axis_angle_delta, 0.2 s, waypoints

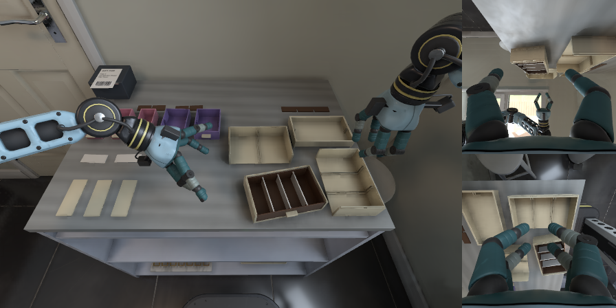R 437 -305 158, 0 0 -100, -100 0 0, 27, tips 18 -22 131, 19 22 131, -19 22 131, -19 -22 131. L 409 54 128, 0 -78 -62, 100 0 0, 93, tips 19 47 131, 19 -62 131, -19 -94 113, -19 94 114. Base. Head 0 53. Camera 128 0 532, 60 0 -80, 0 -100 0

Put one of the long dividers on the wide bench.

right rotation: -1.00 -0.05 -0.01 0.1; gripper: 2.7; thumb: 0.0 0.0 0.0; index: 0.0 0.1 0.0; middle: 0.0 0.0 0.0; ring: 0.0 0.0 0.0
left position: -0.2 -0.2 0.0; rotation: 0.49 -0.46 -0.74 2.0; gripper: 7.9; thumb: 0.0 -1.2 0.0; index: 0.0 1.1 0.0; middle: 0.0 1.3 0.9; ring: 0.0 -1.3 0.8
base: 0.0 0.0 0.0
